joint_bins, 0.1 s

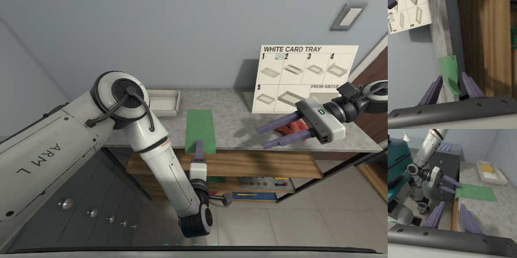R joints 104 78 -114 104 -37 63 -82, 413 -227 1009, 1 79 -61, 100 -2 -1, 50. L joints 92 -18 -140 114 -155 104 63, 436 -22 894, 94 -7 -34, -34 0 -94, 62. Torso joints 385. Base. Head 0 49. Camera 148 0 1352, 66 0 -75, 0 -100 0

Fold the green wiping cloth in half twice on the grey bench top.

128 128 128 128 128 128 128 100 129 129 128 127 128 125 127 123 128 128 128 128 128 128
